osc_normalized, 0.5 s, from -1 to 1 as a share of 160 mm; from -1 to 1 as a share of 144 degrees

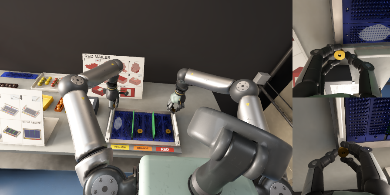R 633 -88 48, -1 0 -100, 1 100 0, 23, tips 0 -16 144, 23 7 143, 0 25 148, -23 3 142. L 627 311 47, -3 0 -100, -99 11 3, 23, tips 0 17 144, 23 -7 143, 0 -24 147, -23 -8 143. Base. Camera -81 181 806, 73 -8 -68, 0 -99 11

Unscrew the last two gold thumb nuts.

[0.000, -0.001, 0.004, 0.001, 0.001, 0.121, 0.87, 0.000, -0.002, 0.002, 0.000, 0.004, 0.001, 0.000, -0.007, -0.005, 0.000, -0.015, -0.007, -0.001, -0.003, 0.003, 0.003, 0.000, 0.122, 0.88, 0.000, 0.007, 0.006, 0.000, 0.000, 0.000, 0.000, -0.007, 0.003, 0.000, 0.000, 0.000, 0.000, 0.000, 0.000]
